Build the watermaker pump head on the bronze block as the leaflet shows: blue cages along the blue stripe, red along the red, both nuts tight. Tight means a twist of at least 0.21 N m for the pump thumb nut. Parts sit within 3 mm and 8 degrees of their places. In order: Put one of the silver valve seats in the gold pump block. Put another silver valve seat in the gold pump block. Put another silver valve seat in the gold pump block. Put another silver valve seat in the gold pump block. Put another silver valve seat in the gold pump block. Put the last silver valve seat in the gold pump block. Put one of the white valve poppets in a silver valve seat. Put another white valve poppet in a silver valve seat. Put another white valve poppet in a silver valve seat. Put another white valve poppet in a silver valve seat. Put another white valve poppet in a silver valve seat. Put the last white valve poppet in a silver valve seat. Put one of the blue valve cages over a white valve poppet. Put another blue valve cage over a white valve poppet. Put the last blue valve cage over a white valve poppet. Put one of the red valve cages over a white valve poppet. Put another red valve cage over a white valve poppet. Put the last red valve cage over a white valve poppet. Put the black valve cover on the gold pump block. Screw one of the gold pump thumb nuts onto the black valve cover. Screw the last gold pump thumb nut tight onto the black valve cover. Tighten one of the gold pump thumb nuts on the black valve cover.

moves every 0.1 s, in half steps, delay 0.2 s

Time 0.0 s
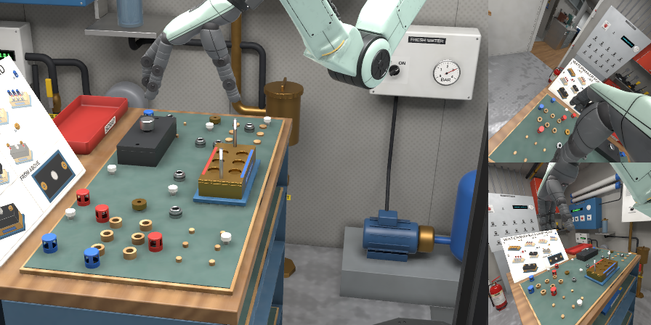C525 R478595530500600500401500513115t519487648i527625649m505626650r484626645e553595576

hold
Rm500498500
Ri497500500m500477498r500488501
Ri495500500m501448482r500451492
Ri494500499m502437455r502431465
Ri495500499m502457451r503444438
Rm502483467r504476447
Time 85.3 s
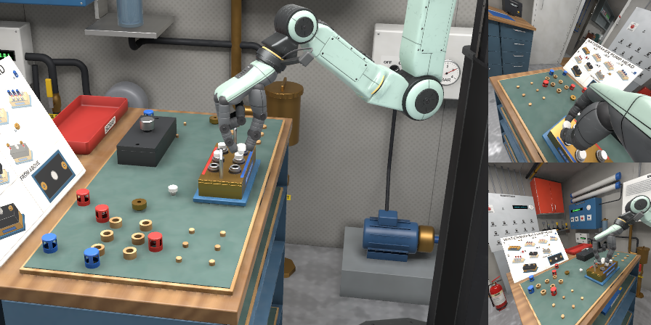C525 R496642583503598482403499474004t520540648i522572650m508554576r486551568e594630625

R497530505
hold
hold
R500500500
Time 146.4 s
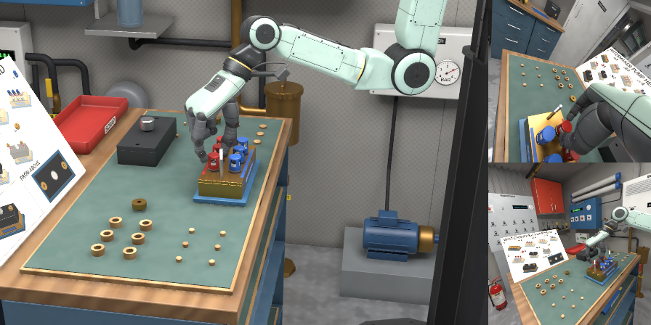C525 R484648588498600499417498445020t519529648i520582650m508553577r487551569e588615624

R500470500m500501505r500500505
R502480501m500500503r500500503
R500494500m500500503
Rr500500501
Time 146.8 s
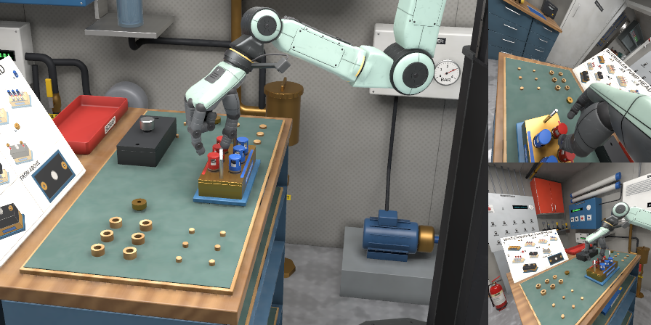C525 R484643588498600499415498447023t519527648i520585650m508554585r487549578e587615624

Rm500500502
hold
Rt500496501i500506501m499500505
Rt500484502i502516502m499501523
Rt501474501i505527501m497525549
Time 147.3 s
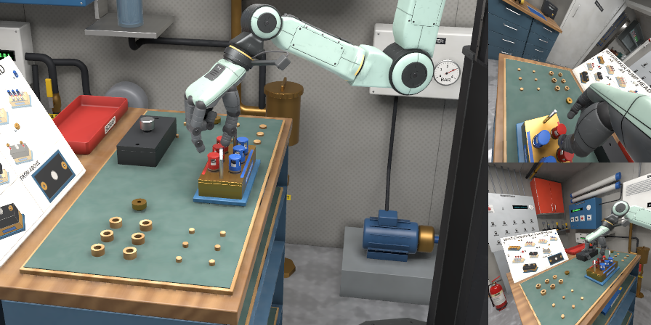C525 R484643587498600499415498447023t519527648i520586650m508553589r487549580e587615624

Rt501467498i507528499m499563552
Ri507522497m501561532
Rt500487497i506511497m503542509
Rt500495499m502518500
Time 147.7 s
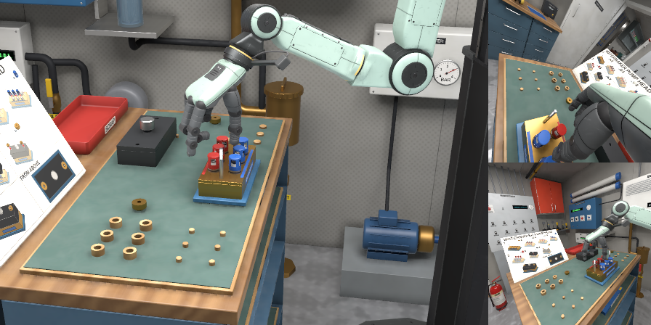C525 R484643588498600499415498447094t520495649i526618651m505597648r487549580e587615624

hold
hold
R489484517500510500500t500506501i500502499m500499500
R474468534500520500500t500509501i500499499m500495500
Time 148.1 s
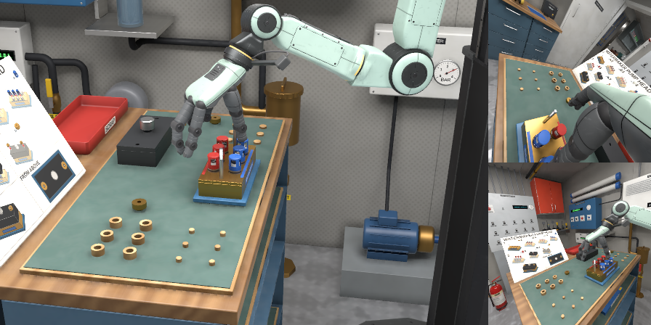C525 R484643588498600499415498447115t520486647i530620651m508625650r487549580e587615624

R457468554500528500500t500511501i500496499m500492500
R444478572500530500500t500510500i501495498m500490500
R439484578500530500500t499510500i501495498m500490500
R438488580500528500500t499510500i500495499m500489500
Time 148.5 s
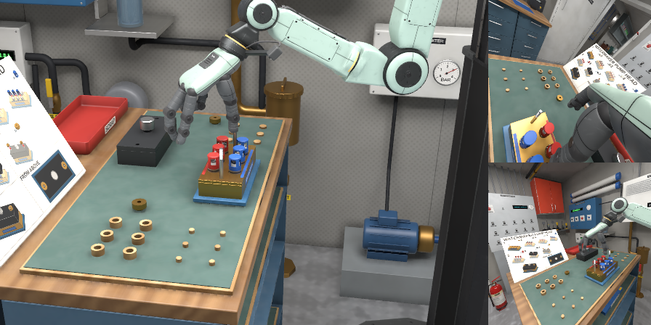C525 R477637597498600499408498461100t520498649i530614652m508618650r487549580e581614624

R438492580502528501500t500511500i500493500m500489500
R438496580502528501500t500511500i500491500m500489500
R439498578502528501500t500511500i500490500m500490500
R438502580502528501500t500510500i500489500m500490500
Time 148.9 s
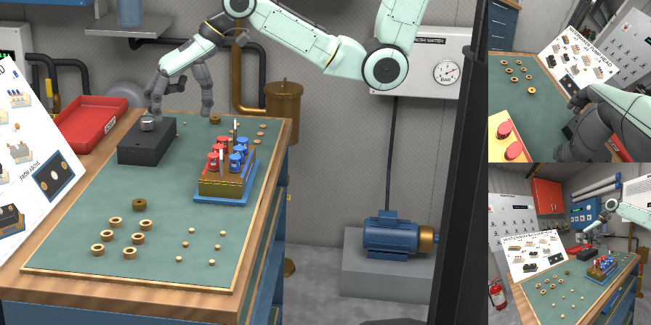C525 R463635615499600499402498482075t519511649i531606650m508604650r487549580e571612626

R438506580502530501500t500507500i500489500m500490500
R439508578502530501500t500501500i500495500m500495500
R449518563502530501500t500502500i500495500m500497500
R462532548502528501500t500501500i500499500
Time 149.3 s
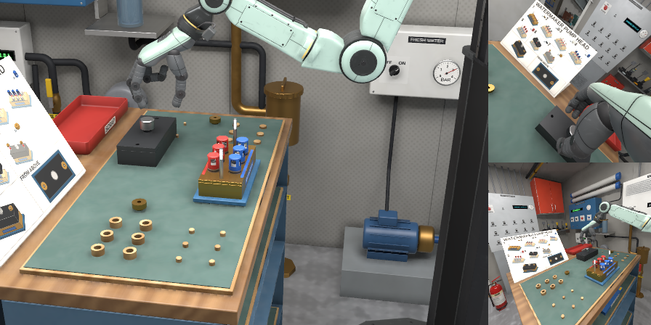C525 R450635633499600499400499504050t519522649i531592650m508591650r487549580e560608630

R481544526504516502500t501506499i500497499m500497499r500500497
R496546507t500501500i500499500m500499500r500499500
R501530498t500502500i500498500m500499500r500499500
Rt500498500i500500501m500501500r500500502
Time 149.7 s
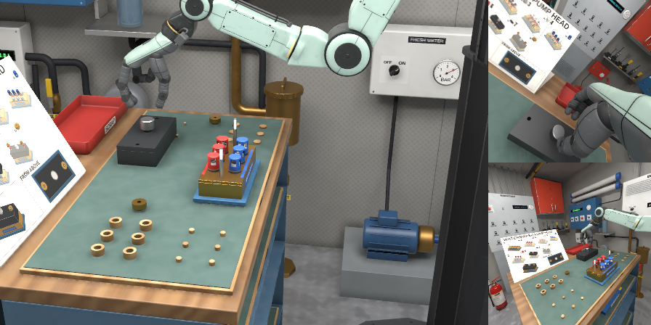C525 R443643642499600500402499520044t520525648i531589649m508588649r487549578e557607631

R501502498
hold
R500504500t500501500i500497499m500499500
R500518500500502500500t500504500i500494499m500496500
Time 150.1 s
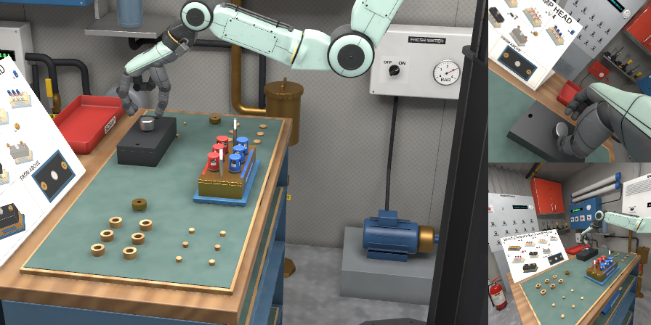C525 R443646642499600501402498520046t520524648i531589650m508589649r487548580e558607630

R501532498
R501532498t500504500i500496500m500496500
R500526500t500503500i500497500m500496500
R500518500t500503500i500497500m500496500
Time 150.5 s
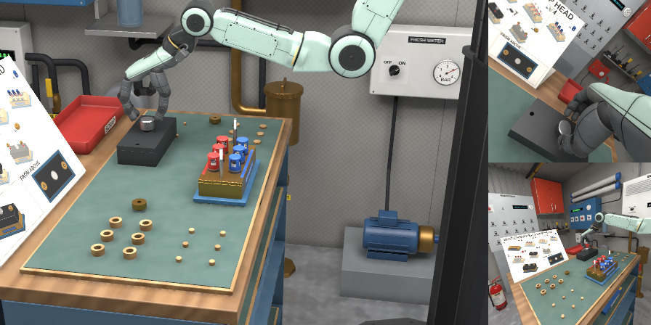C525 R443650641499600501402499521038t520527648i531583649m508585649r487548580e559607630

R500510500t500503500i500496500m500496500
Rt500499500m500496500
Ri500496500m500496500
Ri500496500m500496500
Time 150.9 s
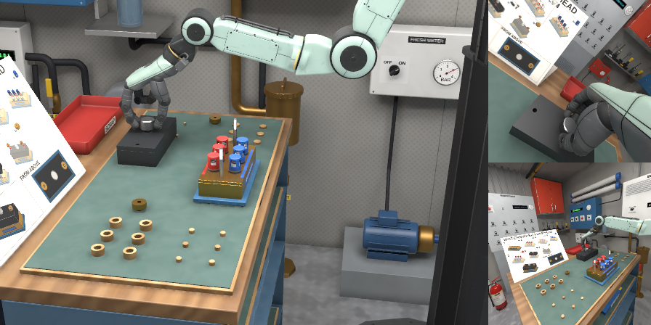C525 R443654641499600501402498521031t520530649i531579650m508580649r487548580e559608630

Ri500496500m500496500
R502500501t500506499i500499499m500499499r500500499
Rt501517496i499495498m500495497r500500497
Rt502526493i498490496m500490495r500500496
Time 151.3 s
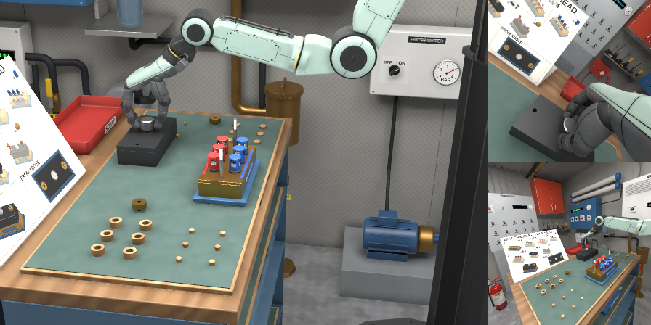C525 R443654641498600501402498521029t520528648i531576650m508577650r487548580e559608630

Rt502522494i498489497r500500496
R499494502t501516496i499491497m499492497r500500496
R499488502i499492498r500500497
R500480500t501517496i498491498r500500497
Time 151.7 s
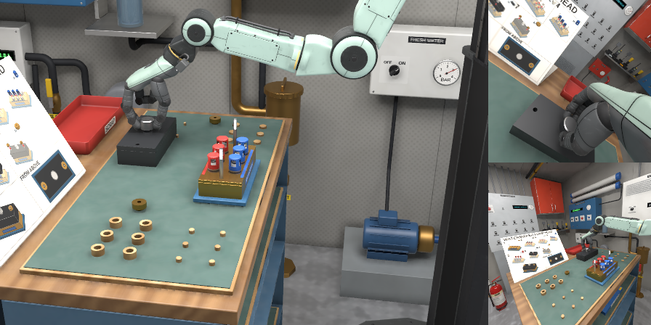C525 R443654641499600501402498521025t520532648i531576649m508577649r487548575e559608630

R498470499499500502500t501520494i498490497m500490496r500501497
R500468500t501523493i498488496m500489495r500501497
R500466500t502524493i498487496m500488496r500501497
R500476500t502526492i498485495m500486495
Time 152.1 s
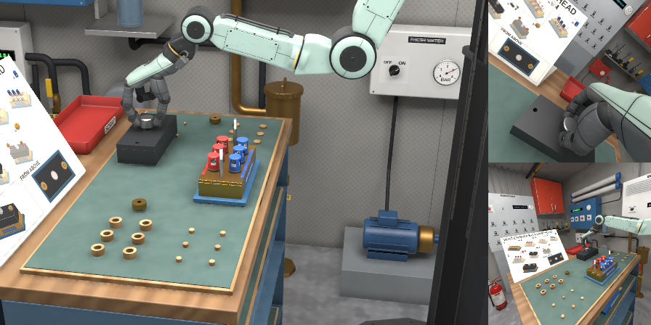C525 R443651641498600500402498521025t520532648i530576650m508577649r487549571e559608630

Rr500501498
hold
Ri498487496r500502499
hold
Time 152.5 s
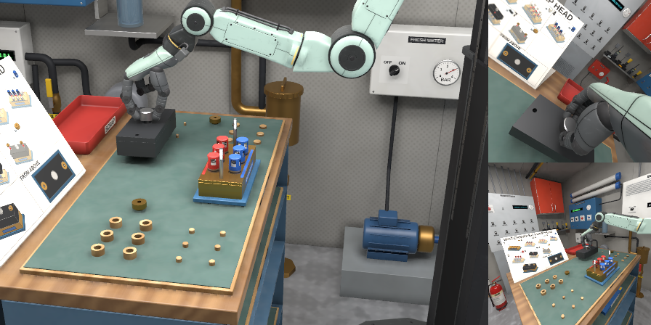C525 R443648642498600500402498521025t520532648i531576649m508576649r487550568e558607630

hold
R503490499
hold
hold
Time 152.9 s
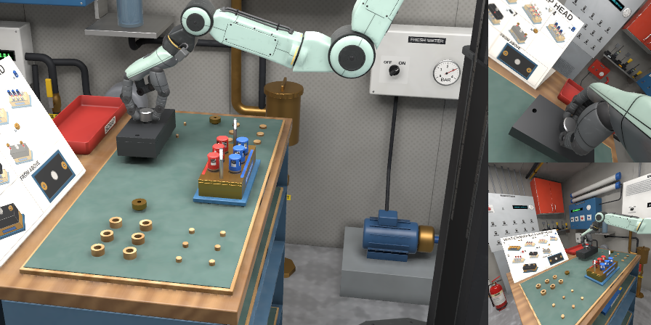C525 R443648642498600500402498521025t520532648i531575650m508576650r487552567e558607630

R503492499
hold
hold
R507480495
R513464489
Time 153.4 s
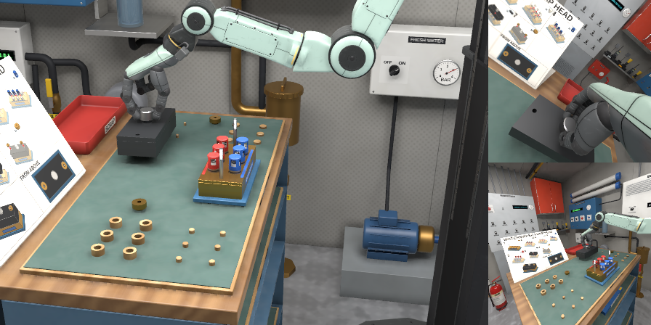C525 R443648641498600500402498521025t520532648i531575650m508576650r487552567e559607630

R525456480
R537454470
R547452460
R554450452
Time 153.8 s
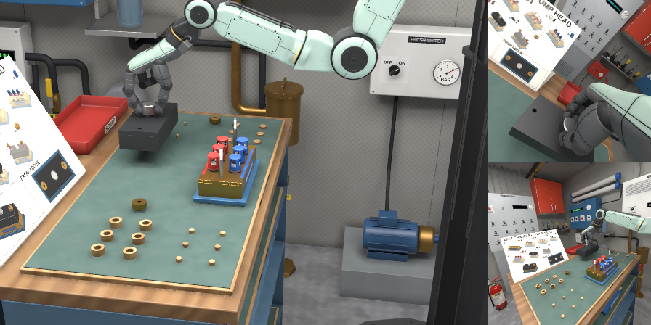C525 R447641638498600500402498521025t520532648i531575650m508576650r487552567e562609629

R559454448
R559454446
R562456445501502498500
R562458445
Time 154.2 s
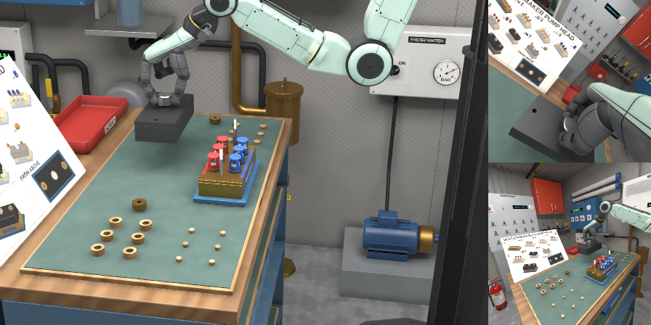C525 R458632627497600501402497521025t520532648i531575650m508576650r487552567e570611625

R563462443
R563464443
R565468444
R565470444
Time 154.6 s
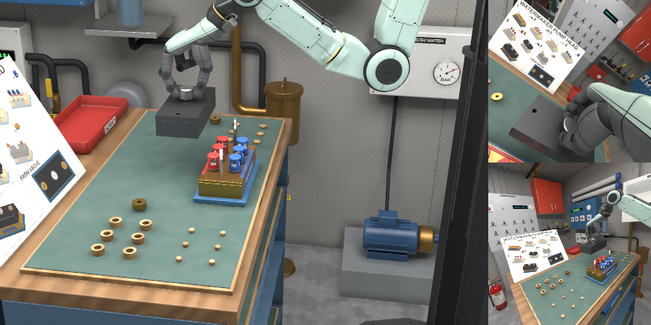C525 R472624615497600501402497522025t520532648i531575650m508576650r487552567e577613623

R561478447
R551484453
R542494461
R532502472
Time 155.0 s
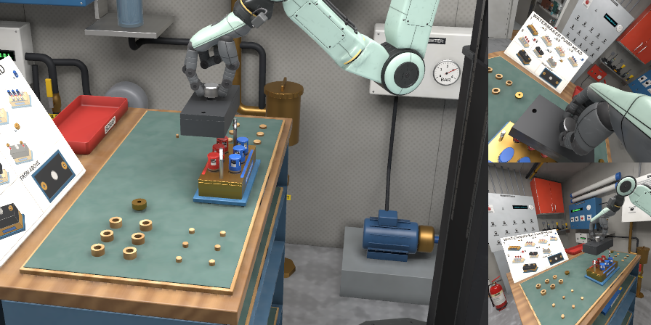C525 R485619603497600501402497522025t520532648i531575650m508576650r487552567e584614621

R521508482500502500500
R511508492
R504502497
hold
